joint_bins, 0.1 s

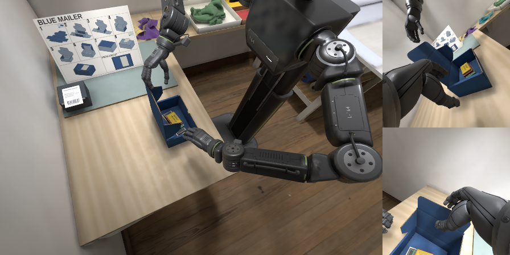R joints 88 40 -89 113 53 -54 87, 543 -16 1096, 3 46 -89, 99 8 8, 42, tips 13 13 105, 18 67 105, 3 68 105, -10 68 102, -23 70 91. L joints 68 66 -96 104 138 -26 -79, 469 173 939, 14 -34 -93, -30 88 -37, 62, tips 13 -2 105, 18 -76 106, 3 -76 106, -10 -77 102, -23 -78 91. Torso joints 790. Base. Camera 673 421 1597, -28 -40 -87, -90 42 9

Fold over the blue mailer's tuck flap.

124 133 131 125 129 137 128 107 128 134 127 128 124 128 128 126 128 128 128 128 128 128 128 123 121 130 121 128 120 120 208 128 128 128 128 128 128 128 128 128 128 128 128 128 128 128 128 128 128 128
